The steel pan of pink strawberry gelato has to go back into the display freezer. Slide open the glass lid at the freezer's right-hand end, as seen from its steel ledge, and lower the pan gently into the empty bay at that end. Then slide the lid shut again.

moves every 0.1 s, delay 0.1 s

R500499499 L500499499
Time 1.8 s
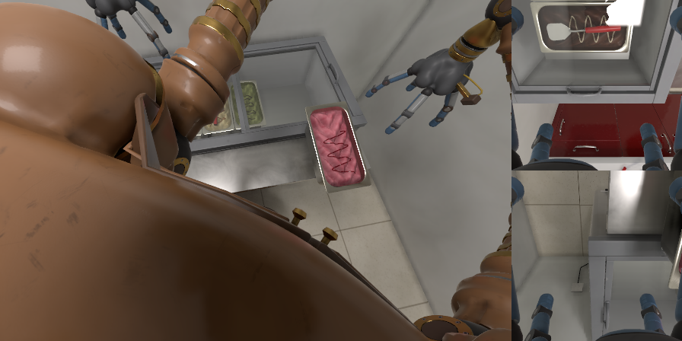C569 R625616351500600500418500557196t500390679i609500679m500609679r391500679e653587259 L408594394500600500582500443195t500610679i610500679m500390679r390500679e509535374 E535569

Lt500491504i495500502m500505502r505500502
Lt500455512i483498507m500517507r517499507
L500499498t500417508i445496512m499555512r555498512
Lt500391488i433495509m499567509r567497509
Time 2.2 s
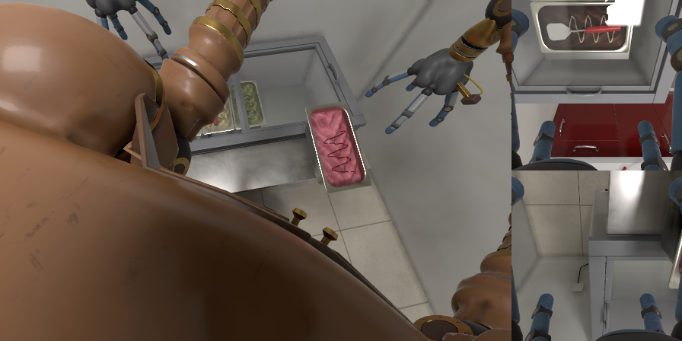C569 R625616351500600500418500557196t500390679i609500679m500609679r391500679e653587260 L408594394500600500582500443140t500567691i592498686m500408686r408499686e509535374 E535569

Lt500407472i436497502m499564503r564497502
Lt500445474i463498498m500535499r537498498
Lt500479486i494499500m500507500r506499500
Lt500494495i500500499m500501499r500500499
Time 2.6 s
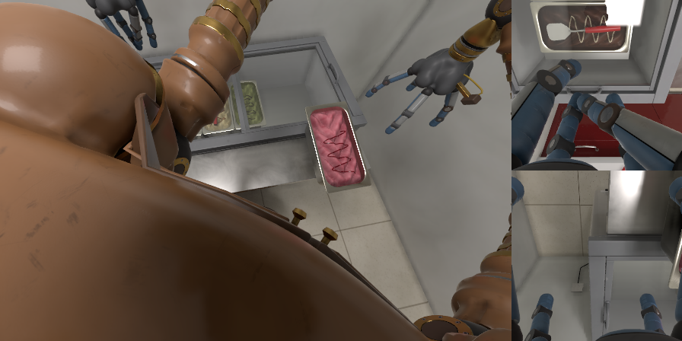C569 R625616351500600500418500557196t500390679i609500679m500609679r391500679e653587260 L408594394500600500582500443000t500476664i536495690m499464690r465496690e509535374 E535569

Lt500501501i495502491m500510489r505501491
Lt500513509i492504468m501508469r513503468
Lt500521514i498505451m501500449r502503450
Lt500521514i506503457m501496454r493503457
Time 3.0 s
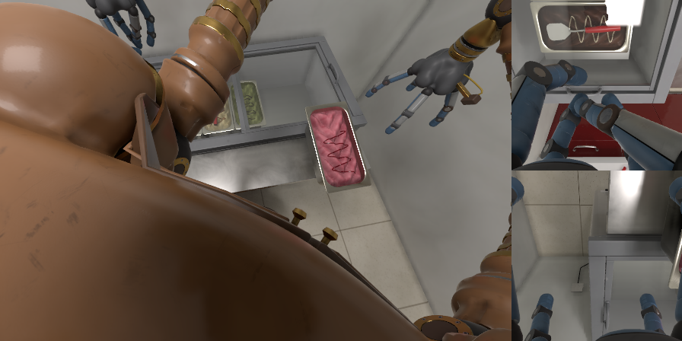C569 R625616351500600500418500557196t500390679i609500679m500609679r391500679e653587260 L408594394500600500582500443000t500474662i524498660m499464670r479499660e509535374 E535569

Lt500521515i510502473m501503466r487501473
Lt500507503m500497486
Lt500504502i504500496m500497496
Lt500505502i502500498m500498496r498500498
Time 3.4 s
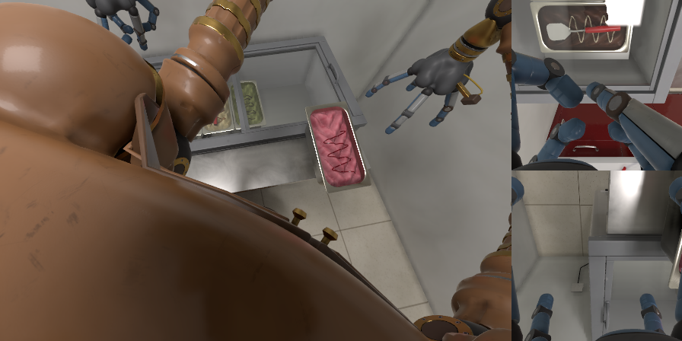C569 R625616351500600500418500557196t500390679i609500679m500609679r391500679e653587260 L408594394500600500582500443012t500498678i533500633m500466633r466500633e509535374 E535569

Rt500509504i495500502m500495502r505500502 Lr499500499
Rt500544512i477502509m500477509r523501509 Lm500500499
Rt500583508i450504512m499450512r550502512
Rt500609488i439505510m499439510r561503510
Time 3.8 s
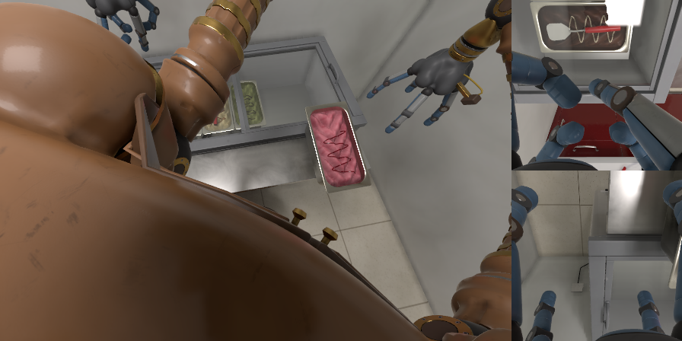C569 R625616351500600500418500557109t500451691i579503689m500579689r421501689e653587260 L408594394500600500582500443015t500500679i534500632m500466632r466500632e509535374 E535569

Rt500593472i443504503m499443503r557503503
Rt500554474i466502499m500466499r534502499
Rt500521486i488501499m500489499r511501499
Rt500506495i498500499m500500499r500500499
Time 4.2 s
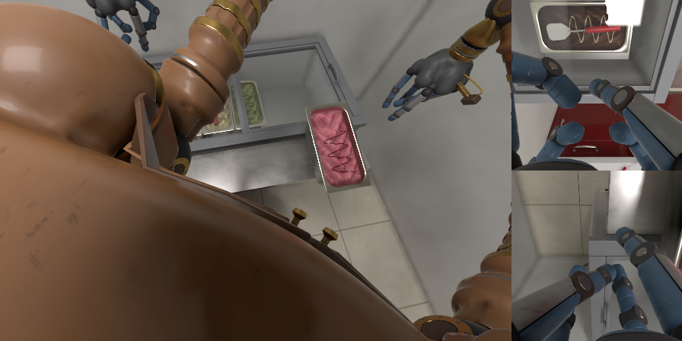C569 R625616351500600500418500557000t500523664i537505690m499537690r463504690e653587260 L408594394500600500582500443015t500500679i534500632m500466632r466500632e509535374 E535569

Rt500496504i489498489m500495490r508499490
Rt500487509i491496468m501491469r509497468
Rt500481512i495495449m501496449r507497449
Rt500484510i509496454m501503453r493498454
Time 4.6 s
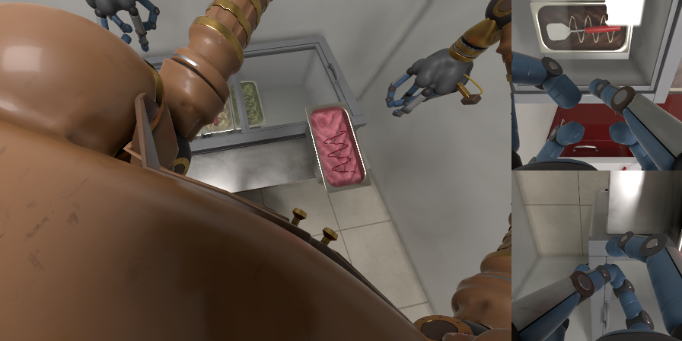C569 R625616351500600500418500557000t500511672i524501650m500529653r476501650e653587260 L408594394500600500582500443015t500500679i534500632m500466632r466500632e509535374 E535569

Rt500489507i511498473m500500470r491499476
Rt500492504m500504488
Ri504500497m500503496r496500496
Rr498500496 Lt500502501
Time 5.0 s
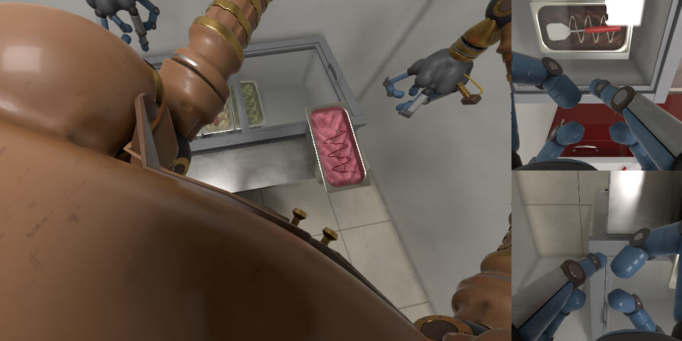C569 R625616351500600500418500557013t500501678i534500633m500533632r467500634e653587260 L408594394500600500582500443015t500500679i534500632m500466632r466500632e509535374 E535569

Lt500510504
Rm500501500
Lt500510504
Lt500510503
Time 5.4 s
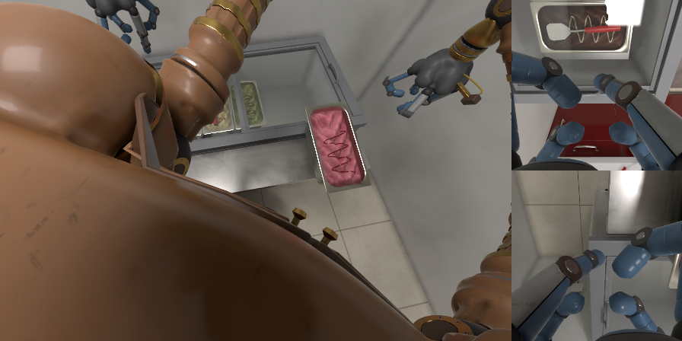C569 R625616351500600500418500557015t500500678i534500632m500534632r466500632e653587260 L408594394500600500582500443025t500510683i534500632m500466632r466500632e509535374 E535569

Lt500510503
Lt500510503
Lt500510502
Lt500510502
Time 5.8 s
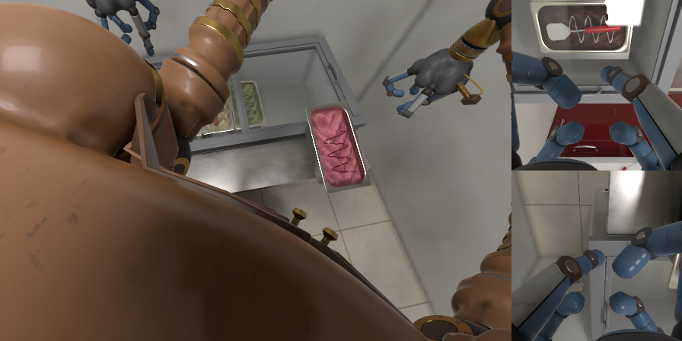C569 R625616351500600500418500557015t500500678i534500632m500534632r466500632e653587260 L408594394500600500582500443039t500524687i534500632m500466632r466500632e509535374 E535569

Lt500511502
Lt500511501
Lt500511501
Lt500511501
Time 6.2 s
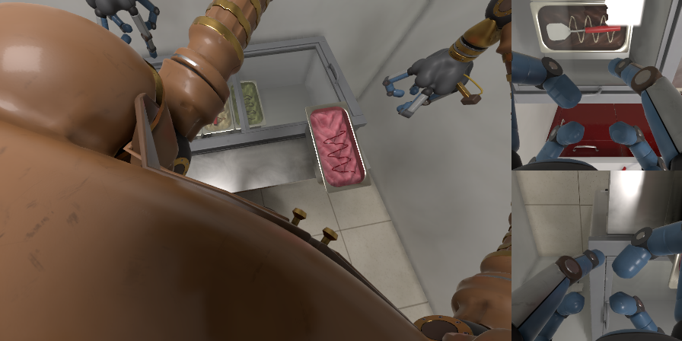C569 R625616351500600500418500557015t500500678i534500632m500534632r466500632e653587260 L408594394500600500582500443051t500536688i534500632m500466632r466500632e509535374 E535569

Lt500510500
Lt500511500
Lt500510500
L500498497t500507499
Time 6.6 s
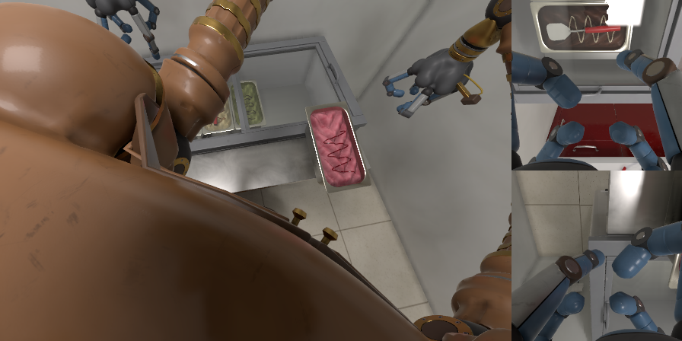C569 R625616351500600500418500557015t500500678i534500632m500534632r466500632e653587260 L408594394500600500582500443066t500551689i534500632m500466632r466500632e509535374 E535569

Lt500503499
Lt500499499
Lt500496499
Lt500496498
Rt500490504 Lt500496498
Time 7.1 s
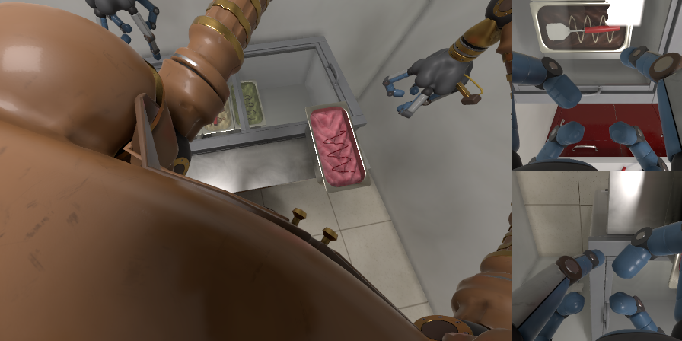C569 R625616351500600500418500557015t500500678i534500632m500534632r466500632e653587260 L408593394500600500582500443064t500549687i534500632m500466632r466500632e509535374 E535569

Lt500496498
Rt500490504 Lt500495498
Rt500490503 Lt500495498
Rt500490503 Lt500495498
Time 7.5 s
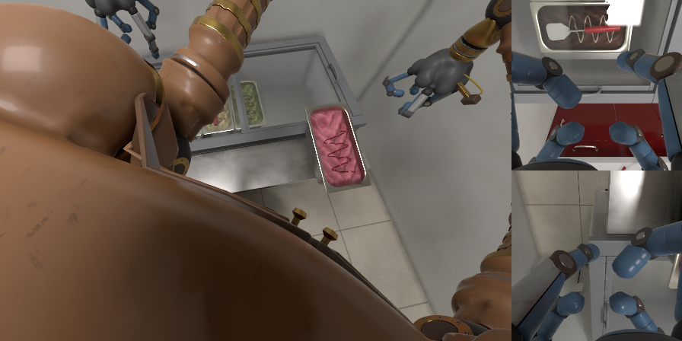C569 R625616351500600500418500557027t500488683i534500632m500534632r466500632e653587260 L408593394500600500582500443058t500544684i534500632m500466632r466500632e509535374 E535569

Rt500490503 Lt500495498
Rt500490502 Lt500496498
Rt500490502 Lt500496498
Rt500490502 Lt500496497
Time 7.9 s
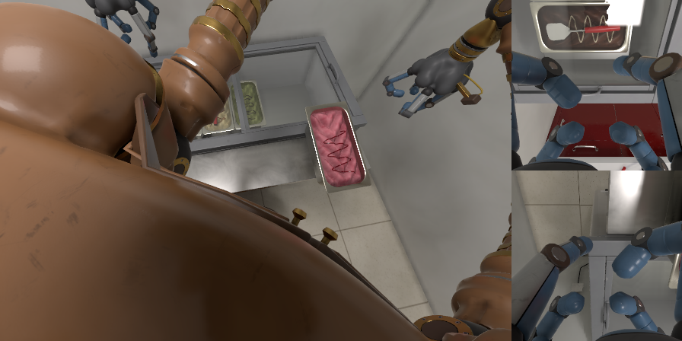C569 R625616351500600500418500557038t500476686i534500632m500534632r466500632e653587260 L408593394500600500582500443053t500539682i534500632m500466632r466500632e509535374 E535569

Rt500490501
Rt500490501 Lt500497497
Rt500489501 Lt500496497
Rt500490500
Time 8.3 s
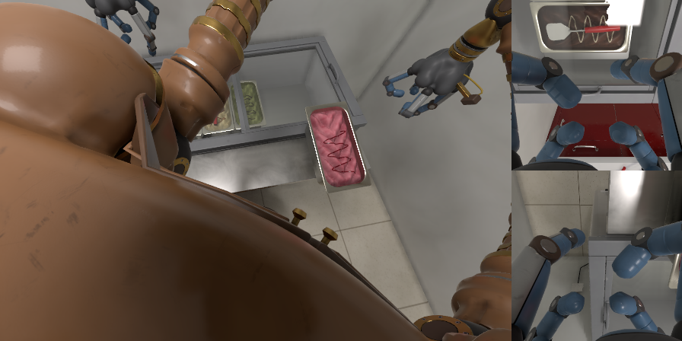C569 R625616351500600500418500557053t500462688i534500632m500534632r466500632e653587260 L408593394500600500582500443048t500533678i534500632m500466632r466500632e509535374 E535569

Rt500490500
Rt500490500
R500499497t500493499
Rt500497499
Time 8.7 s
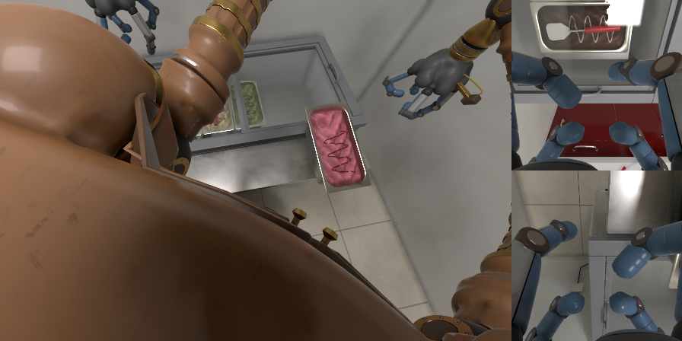C569 R625616351500600500418500557065t500450688i534500632m500534632r466500632e653587259 L408593394500600500582500443046t500532677i534500632m500466632r466500632e509535374 E535569

Rt500501499
Rt500504498
Rt500504498
Rt500504498
Rt500505498
Rt500505498 L499499499
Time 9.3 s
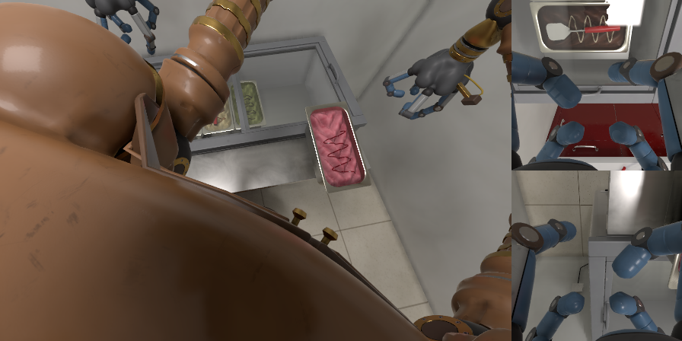C569 R625616351500600500418500557060t500455684i534500632m500534632r466500632e653587259 L408593394500600500582500443046t500532677i534500632m500466632r466500632e509535374 E535569

Rt500505498 L499498500500500501500
Rt500504498 L499497501500499501500
Rt500504498 L499496501499499502500
Rt500504497 L499495502499499502500
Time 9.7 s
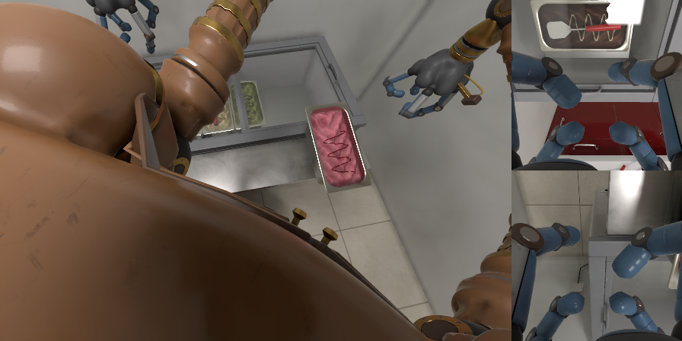C569 R625616351500600500418500557053t500462681i534500632m500534632r466500632e653587259 L408592395498600499583501444046t500532677i534500632m500466632r466500632e509536374 E535569

Rt500504497 L499494503499498503500
Rt500504497 L498493503498498503500e504512501
Rt500505497 L499493504498498504500e504514501
L499493506498497504500e505512500
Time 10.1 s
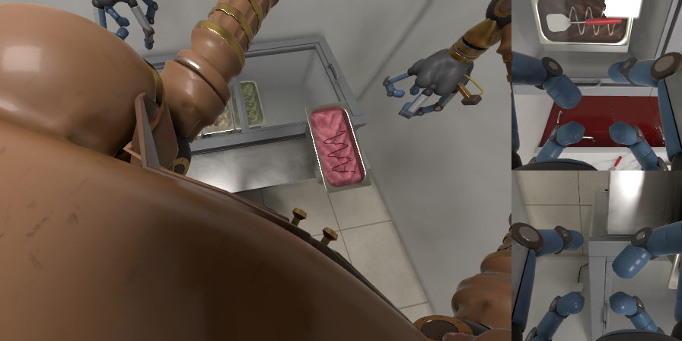C569 R625616351500600500418500557048t500466678i534500632m500534632r466500632e653587259 L407590397493600496584504447046t500532677i534500632m500466632r466500632e510539374 E535569

L499491507498497505500e504512500
L500490507498497506500e505515500
L501489508498497506500e505516500
L501489509497497507500e505518500
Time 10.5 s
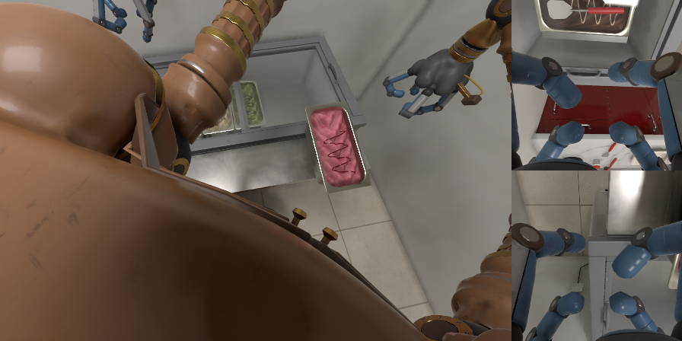C569 R625616350500600500418500557046t500469677i534500632m500534632r466500632e653587259 L407586401485599492586509451046t500532677i534500632m500466632r466500632e511545374 E535569

L501489510497496507500e504517500
L503488510497496508500e506519499
L504487511497496509500e505519499
L506487512498496509500e506520498
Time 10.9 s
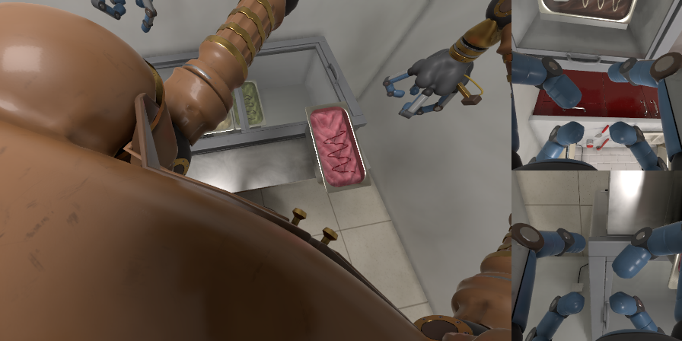C569 R625616350500600500418500557046t500469677i534500632m500534632r466500632e653587259 L407581406474595486588518455046t500532677i534500632m500466632r466500632e513552374 E535569

L508487513498496510500e504523499
L509487514497495511500
L511488514497495512500
L513489515498495513500e506525496
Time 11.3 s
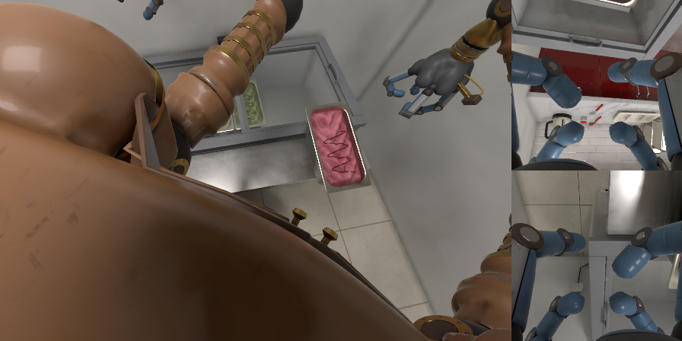C569 R625616350500600500418500557046t500469677i534500632m500534632r466500632e653587259 L412574413457588479586533461046t500532677i534500632m500466632r466500632e515560374 E535569

L516488516499495514500e503528497
L518489516499495514500e503528496
L521491516499496515500e504526495
L524493516499496516500e504527494
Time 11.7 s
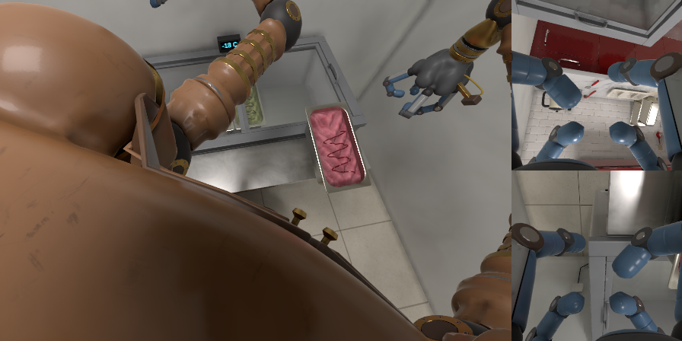C569 R625616350500600500418500557046t500469677i534500632m500534632r466500632e653587259 L420570421440576474579551467046t500532677i534500632m500466632r466500632e516572372 E535569

L527494517499496517500e502528494
L529497516500496518500e501529494
R499499499 L532500516501497519500e501530493
L535502515502497520500e500530492
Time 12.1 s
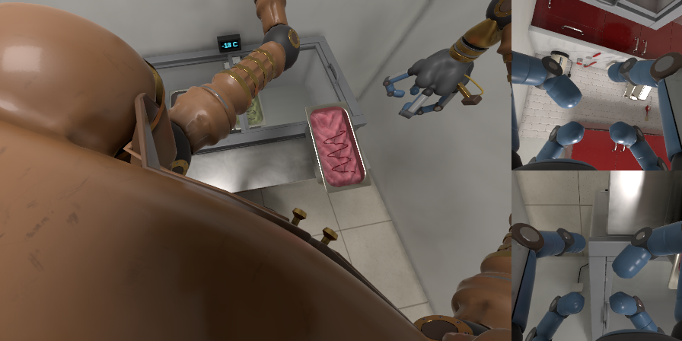C569 R624616350500600500418500557046t500469677i534500632m500534632r466500632e653587259 L433568428423556470563572472046t500532677i534500632m500466632r466500632e517585369 E535569

L538505515503498520500e499530491
L540509514503499521500
L544514513502501521500
L551519517495508515500e500526488
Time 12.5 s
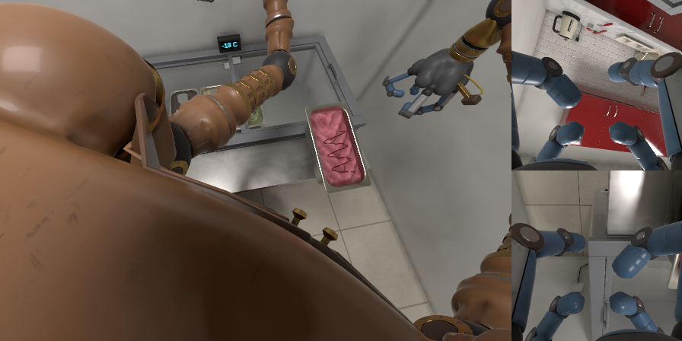C569 R624616350500600500418500557046t500469677i534500632m500534632r466500632e653587259 L449572434410533471541588475046t500532677i534500632m500466632r466500632e518598364 E535569

L546519520484515504500e503514491
L534516517477517495500e506502495
L527512514476516492500e507496497
R499499498 L526511514476516492500e506495498
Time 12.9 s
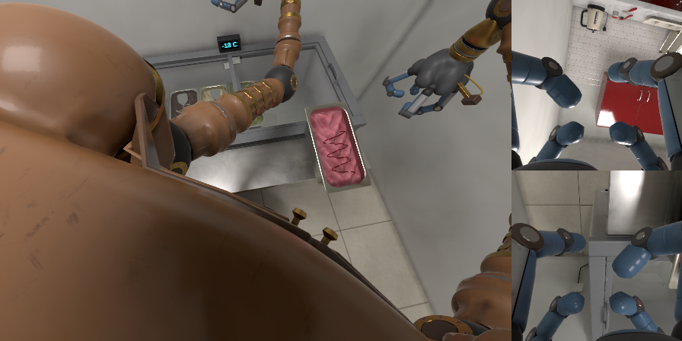C569 R624616350500600500418500557046t500469677i534500632m500534632r466500632e653587259 L468580444405528486530572438046t500532677i534500632m500466632r466500632e520603360 E535569

L527511514475517492500e506494499
L529512513474517493500e506494498
L530512512475517494500e506494497
L531513510475518495500e507495497
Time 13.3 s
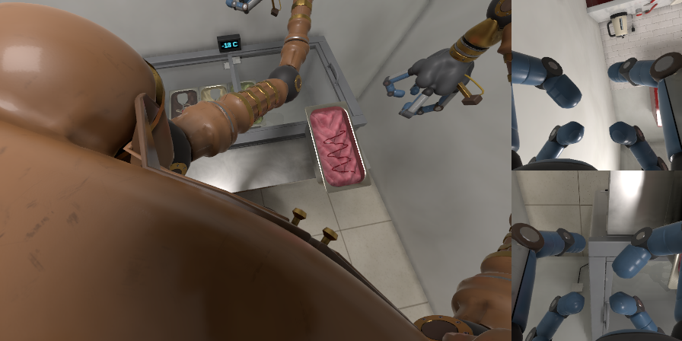C569 R624616350500600500418500557046t500469677i534500632m500534632r466500632e653587259 L479585450406533497518543412046t500532677i534500632m500466632r466500632e522601358 E535569

L531513509474519496500e507496496
L531513508474519497500e506496497
L532513508475519497500e506494498
L533513507475519497500e506493498
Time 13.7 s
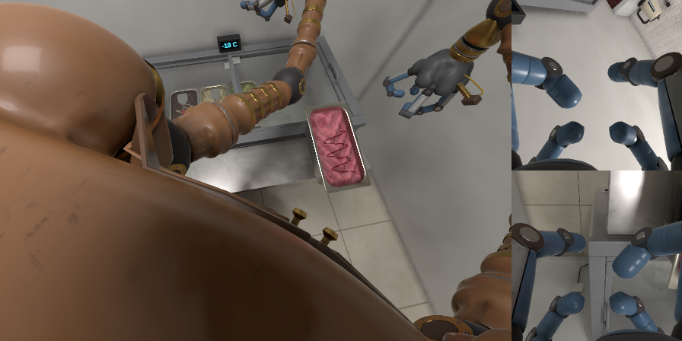C569 R624616350500600500418500557046t500469677i534500632m500534632r466500632e653587259 L494591455408538509492504400046t500532677i534500632m500466632r466500632e525601356 E535569

L534512505474520498500e507493497
L534513504474520499500e507493497
L535513503475521500500e507494497
L535513501475521500500e507493497
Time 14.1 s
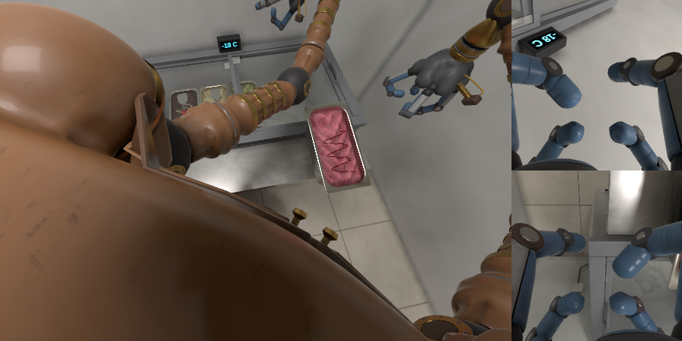C569 R624616350500600500418500557046t500469677i534500632m500534632r466500632e653587259 L510597458413545520462466414046t500532677i534500632m500466632r466500632e529599354 E535569

L534514499475521501500e507493497
L534514499475522502500e506494497
L534515498475522502500e506494497
L534514496476522503500e507493497
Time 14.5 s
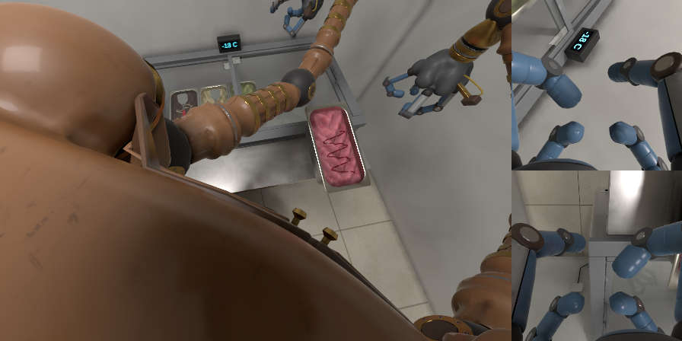C569 R624616350500600500418500557046t500469677i534500632m500534632r466500632e653587259 L526604458419552529441436450046t500532677i534500632m500466632r466500632e532598352 E535569

L534514494476522504500e506493497
L533514493476522504500e506492497
L533515493477523504500e507493497
L534514492477524504500e506493497
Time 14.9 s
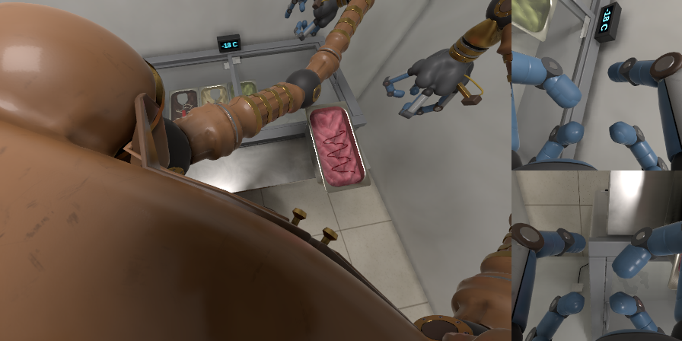C569 R624616350500600500418500557046t500469677i534500632m500534632r466500632e653587259 L542612456426558535438422498046t500532677i534500632m500466632r466500632e535597349 E535569

L536513493479524502500e505491500
L535509498484520497500e500487505
L531505502490516493500e498487509
L526503504493513492500e496488509
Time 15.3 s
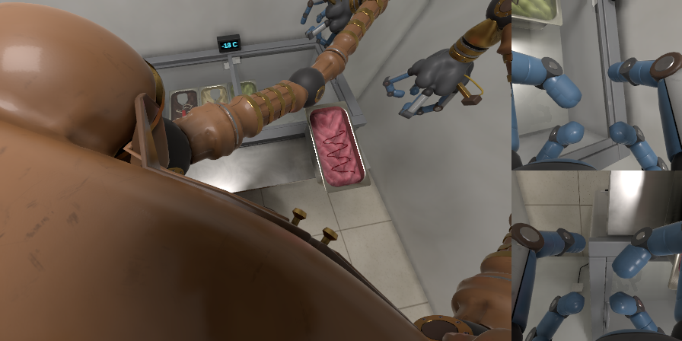C569 R624616350500600500418500557046t500469677i534500632m500534632r466500632e653587259 L561617455440569541443428539046t500532677i534500632m500466632r466500632e535594350 E535569

L526502503494512492500e495488509
L525502501494512492500e495489510
L524502500494512492500e495490509
L524502498494512493500e496490508
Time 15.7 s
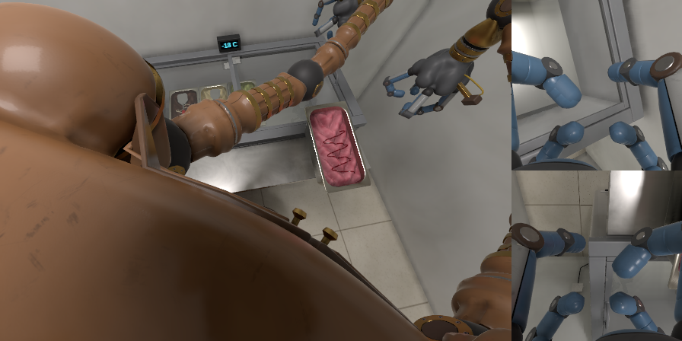C569 R624616350500600500418500557046t500469677i534500632m500534632r466500632e653587259 L573619456455578544445437556046t500532677i534500632m500466632r466500632e534591353 E535569

L522503497494511493500e496489509
L521504496494511493500e495490510
L520504495493511494500e495489508
L518504493493510495500e495489507
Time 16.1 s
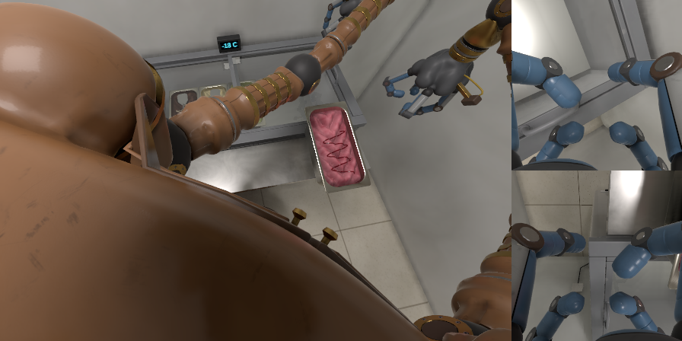C569 R624616350500600500418500557046t500469677i534500632m500534632r466500632e653587259 L583621454467584542451446569046t500532677i534500632m500466632r466500632e532589356 E535569

L517504492493510495500e496489507
L516504492493510495500e495489507
L514505492493509495500e495489507
L513505491494508495500e497491506
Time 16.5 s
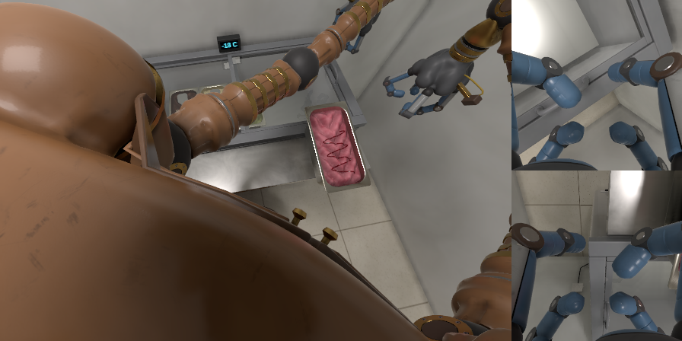C569 R624616350500600500418500557046t500469677i534500632m500534632r466500632e653587259 L592624450478590538460456581046t500532677i534500632m500466632r466500632e530587358 E535569

L511505491494508496500e497491505
L510505490493508496500e497490505
L509504490493508496500e498489506
L508505490494507497500e498489505
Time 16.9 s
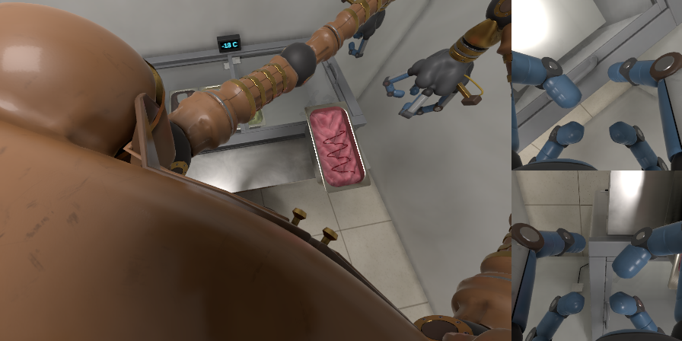C569 R624616350500600500418500557046t500469677i534500632m500534632r466500632e653587259 L598627446486594531470466589046t500532677i534500632m500466632r466500632e528585360 E535569

L506505490494506497500e498490504
L505505490494506497500e498491504
L505505490494506497500e499490504
L503505490494505497500e500491504
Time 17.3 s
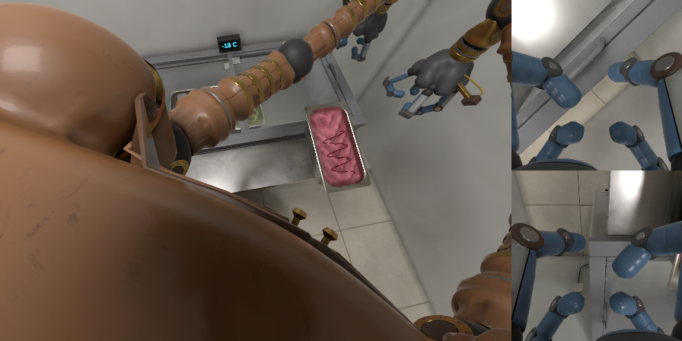C569 R624616350500600500418500557046t500469677i534500632m500534632r466500632e653587259 L602630441492597524478474594046t500532677i534500632m500466632r466500632e526584363 E535569

L503504490494505497500e500490504
L503504490494505498500e501489501
L501503491495505498500e501491502
L501503491495504498500e499492501
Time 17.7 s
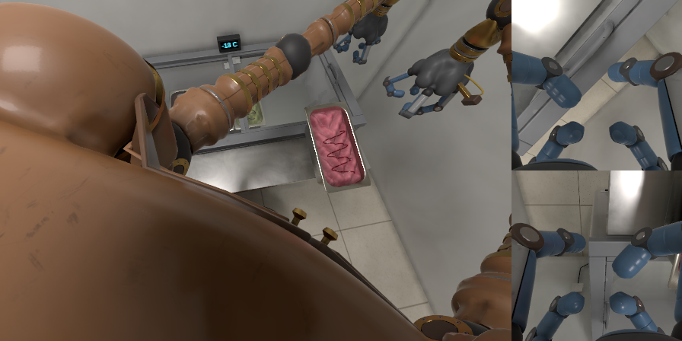C569 R624616350500600500418500557046t500469677i534500632m500534632r466500632e653587259 L604632437496598517485483597046t500532677i534500632m500466632r466500632e524583364 E535569

L500504492495503498500e502491501
L500503492495503498500e503492500
L500503493496504498500e503492501
L499503493496503498500e502493501
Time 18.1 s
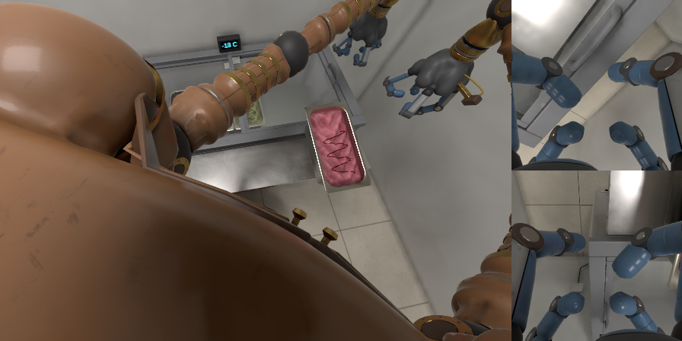C569 R624616350500600500418500557046t500469677i534500632m500534632r466500632e653587259 L606635434499600510490490599046t500532677i534500632m500466632r466500632e522582366 E535569

L499502493496502499500e503491499
L499501494497502499500e504491499
L499501494497502499500e504492498
L498501494497502499500e504493498
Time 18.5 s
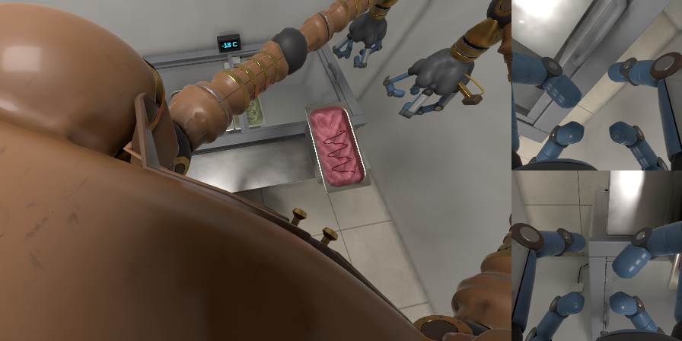C569 R624616350500600500418500557046t500469677i534500632m500534632r466500632e653587259 L606636431501600505493495600046t500532677i534500632m500466632r466500632e521581366 E535569

L498501495498502499500e504494499
L498500496498501499500
L498500497
L498500497499501499500
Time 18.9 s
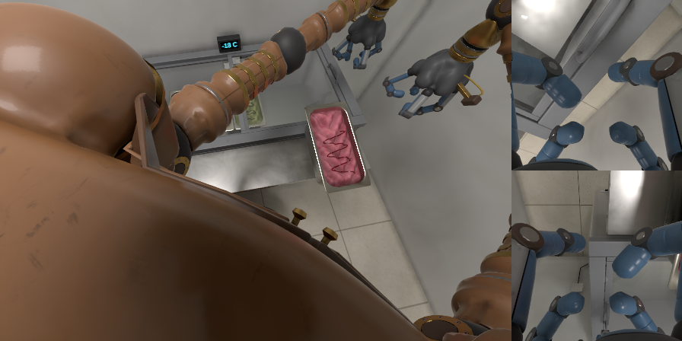C569 R624616350500600500418500557046t500469677i534500632m500534632r466500632e653587259 L606636430501600503494497600046t500532677i534500632m500466632r466500632e521581367 E535569

L498500497
L498500498
hold
hold
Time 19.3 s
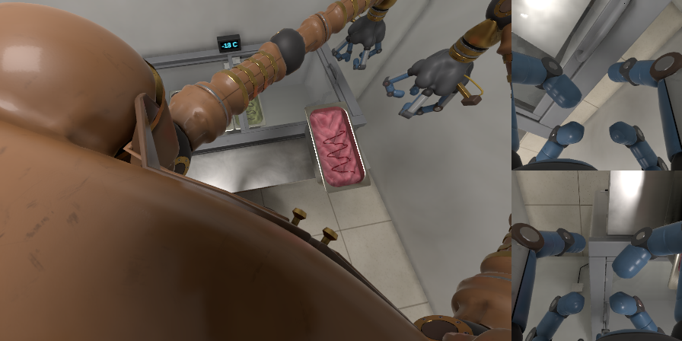C569 R624616350500600500418500557046t500469677i534500632m500534632r466500632e653587259 L606637430502600502495498600046t500532677i534500632m500466632r466500632e520582367 E535569

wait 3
L496498498
hold
L497499499
hold
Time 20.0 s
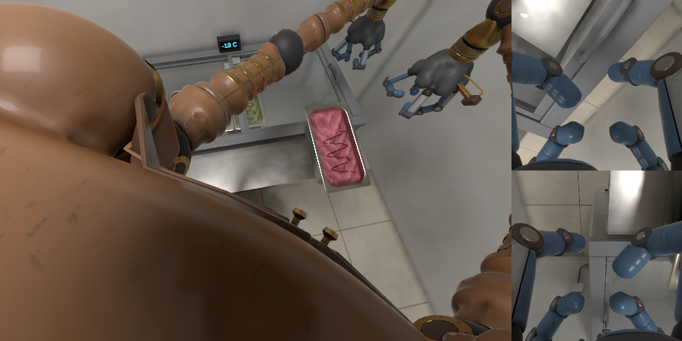C569 R624616350500600500418500557046t500469677i534500632m500534632r466500632e653587259 L606637430502600502495498600046t500532677i534500632m500466632r466500632e520582367 E535569

hold
E499499
E484492
E456478
E423461
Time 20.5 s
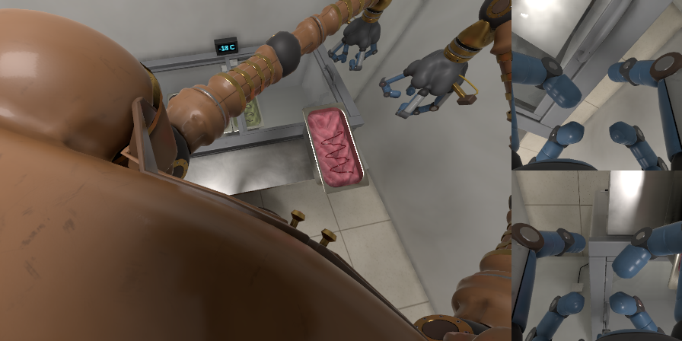C568 R616617357500600500414500551046t500469677i534500632m500534632r466500632e651588268 L593637436502600502489498599046t500532677i534500632m500466632r466500632e511583368 E531567

E399449
E392445
E404452
E434467
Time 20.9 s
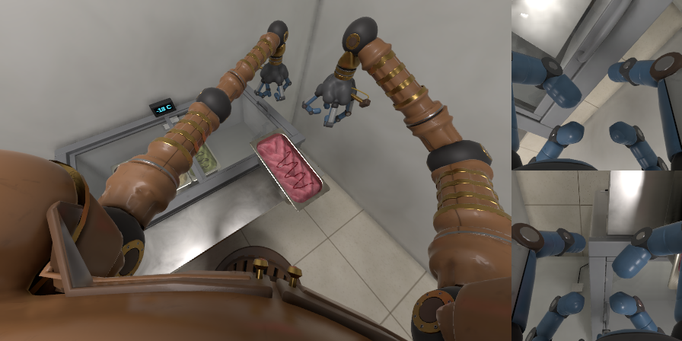C555 R553621391500600500400500510046t500469677i534500632m500534632r466500632e622592325 L498641452501600503448498585046t500532677i534500632m500466632r466500632e453587356 E506554

hold
hold
hold
hold
